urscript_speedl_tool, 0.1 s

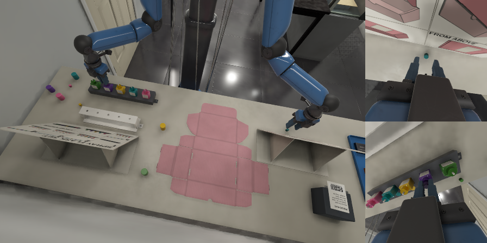R -370 721 579, 0 100 0, -91 0 42, 13. L 630 774 369, 0 100 0, -98 0 17, 36. Base. Camera 827, 5 90 44, 100 -6 0

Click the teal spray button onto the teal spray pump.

speedl(in_tool([-0.002, -0.005, 0.032, 0.00, 0.00, 0.00]), a=5) # right
rq_move(236) # right
speedl(in_tool([0.006, -0.002, 0.089, 0.00, 0.00, 0.00]), a=5) # left
rq_move(157) # left
set_base([0.000, 0.000, 0.00])
